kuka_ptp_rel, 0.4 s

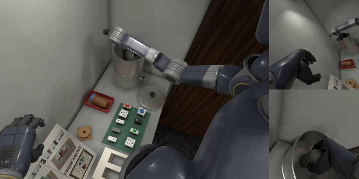R joints -2 59 -26 41 -15 -97 89, 651 -215 943, -1 0 -100, 26 -97 0, 48, tips 16 16 124, 22 77 126, 4 80 126, -13 72 122, -28 73 109. L joints 70 37 -4 119 88 -111 -26, 355 342 1184, 44 -25 -86, -74 43 -51, 43, tips 15 -18 124, 21 -76 125, 4 -76 125, -13 -77 122, -27 -79 110. Torso joints 652. Base. Camera 100 284 1638, 40 -43 -81, -64 -76 9

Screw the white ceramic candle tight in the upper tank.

R: GRIP(76.0)
R: SET_thumb({thumb_x 0.0, thumb_y -13.1, thumb_z 0.1})
R: SET_index({index_x -0.9, index_y 13.9, index_z 0.1})
R: SET_middle({middle_x 0.0, middle_y 11.8, middle_z 0.0})
R: SET_ring({ring_x 0.0, ring_y 17.1, ring_z 0.1})
R: SET_little({little_x -0.2, little_y 17.7, little_z -1.1})
